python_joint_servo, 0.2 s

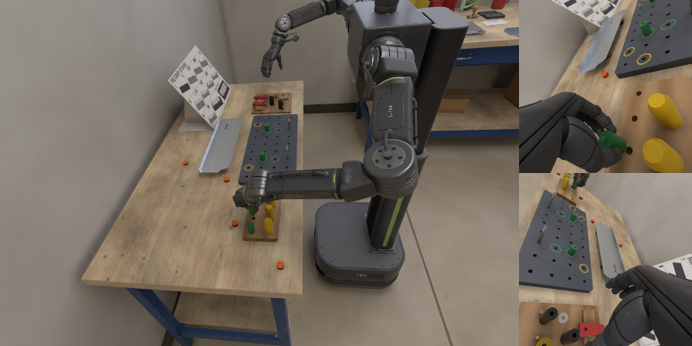R joints 31 90 -42 113 110 -50 -42, 421 -344 1036, 0 0 -100, 58 82 0, 81, tips 13 -10 103, 18 89 104, 3 90 105, -11 90 102, -24 88 86. L joints 11 77 -30 97 101 -44 -46, 448 389 921, 0 0 -100, -71 71 0, 16, tips 13 -24 104, 20 -52 106, 5 -53 105, -8 -34 52, -18 -33 47. Torso joints 809. Base. Camera 285 941 1593, 16 -72 -68, -99 -11 -11
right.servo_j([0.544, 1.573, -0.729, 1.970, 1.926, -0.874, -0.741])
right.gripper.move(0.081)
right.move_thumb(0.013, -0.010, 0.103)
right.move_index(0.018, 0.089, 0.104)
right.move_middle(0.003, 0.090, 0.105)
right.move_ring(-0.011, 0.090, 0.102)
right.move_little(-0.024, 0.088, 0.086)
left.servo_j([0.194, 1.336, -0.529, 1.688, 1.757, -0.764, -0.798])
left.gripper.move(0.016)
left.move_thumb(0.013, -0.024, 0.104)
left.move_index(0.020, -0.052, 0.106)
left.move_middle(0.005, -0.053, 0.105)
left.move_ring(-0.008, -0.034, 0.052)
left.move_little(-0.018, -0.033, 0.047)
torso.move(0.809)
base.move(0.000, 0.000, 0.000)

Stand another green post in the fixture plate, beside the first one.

left.servo_j([0.228, 1.374, -0.535, 1.843, 1.652, -0.766, -0.593])
left.gripper.move(0.001)
left.move_thumb(0.014, -0.032, 0.103)
left.move_index(0.020, -0.047, 0.104)
left.move_middle(0.005, -0.050, 0.104)
left.move_ring(-0.008, -0.034, 0.051)
left.move_little(-0.017, -0.033, 0.046)
